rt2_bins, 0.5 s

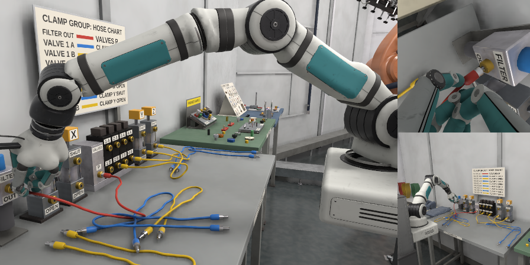R 741 406 134, 49 -1 -87, 26 -95 15, 19, tips 0 -12 146, -20 7 93, 16 22 147, -8 11 147, 12 4 124. Base. Camera 159 806 393, 40 -89 -22, -91 -41 1

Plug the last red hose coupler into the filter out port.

0 126 127 124 127 128 150 224 128 128 128 128 128 128 128 128 128 128 128 128 128 128 128 128 128 128
